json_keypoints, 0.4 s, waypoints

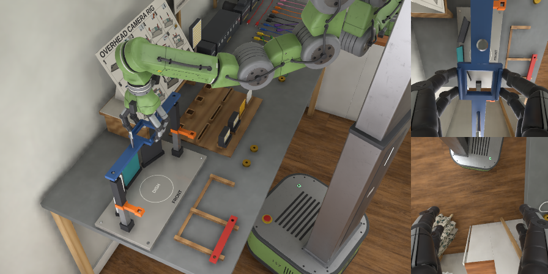R 84 -368 192, 0 0 -100, 98 17 0, 126, tips 18 -74 147, 18 74 147, -18 74 147, -18 -74 147. L 345 574 289, 0 0 -100, -95 -30 0, 66, tips 19 41 146, 18 -41 147, -18 -41 147, -18 41 146. Base. Camera -328 1052 1133, 46 -50 -73, -73 -68 0
{"right": {"points": [84.8, -367.6, 311.6, 12.3, -380.4, 192.0, 156.2, -355.0, 191.3], "thumb": [18.4, -73.9, 146.7], "index": [18.4, 73.7, 146.7], "middle": [-18.4, 73.7, 146.7], "ring": [-18.4, -73.7, 146.7]}, "left": {"points": [345.5, 574.1, 409.3, 303.9, 560.8, 289.5, 386.0, 586.9, 289.1], "thumb": [18.6, 41.1, 146.5], "index": [18.4, -41.0, 146.7], "middle": [-18.4, -41.1, 146.5], "ring": [-18.4, 40.9, 146.5]}, "base": [0.0, 0.0, 0.000]}

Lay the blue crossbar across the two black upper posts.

{"right": {"points": [84.7, -367.4, 311.7, 12.3, -380.2, 192.0, 156.2, -354.9, 191.4], "middle": [-18.4, 73.6, 146.7], "ring": [-18.4, -73.6, 146.7]}, "left": {"points": [345.1, 574.0, 400.9, 310.9, 563.1, 281.0, 378.6, 584.6, 280.8], "thumb": [18.6, 24.4, 144.4], "index": [18.4, -15.6, 141.7], "middle": [-18.4, -13.1, 140.6], "ring": [-18.4, 13.9, 140.5]}, "base": [0.0, 0.1, 0.000]}
